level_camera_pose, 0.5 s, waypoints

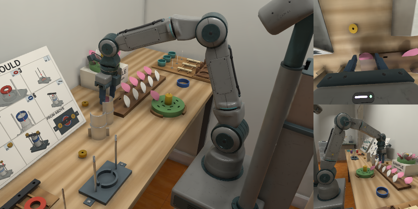R -155 600 1002, -8 100 4, 45 0 89, 54. Camera 649, 3 52 85, 100 -6 0
R461650500492600504545500589054

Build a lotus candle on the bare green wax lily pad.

R461653500492600504545500589051
